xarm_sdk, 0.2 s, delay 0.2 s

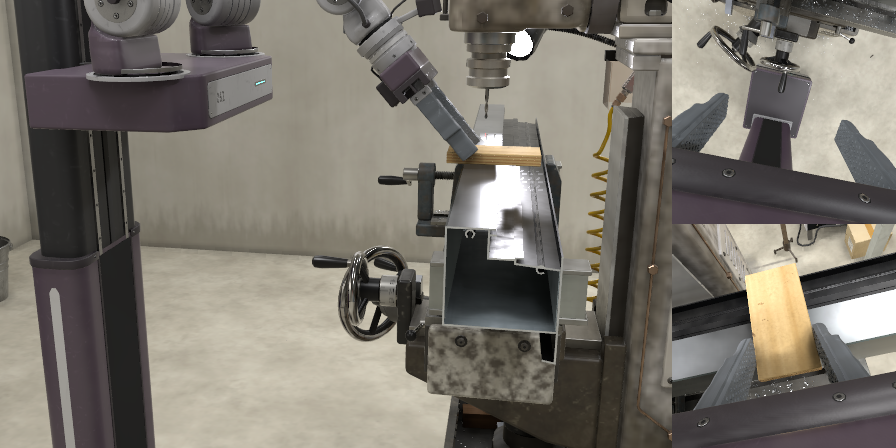R 532 -201 1131, 65 0 -76, 0 -100 -1, 59. L 344 23 1278, 0 0 -100, 0 -100 0, 110. Camera 581 -1287 1326, -20 94 -27, 98 20 -1
right.set_servo_cartesian([531.7, -200.5, 1131.2, -179.6, -40.5, -0.5])
right.set_gripper_position(453)
left.set_servo_cartesian([344.4, 22.8, 1278.0, -179.9, 0.2, 0.0])
left.set_gripper_position(850)

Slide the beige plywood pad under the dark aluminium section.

right.set_servo_cartesian([466.5, -182.1, 1150.1, -179.8, -37.2, -0.4])
right.set_gripper_position(377)
left.set_servo_cartesian([343.9, 22.9, 1278.1, -180.0, 0.1, 0.0])
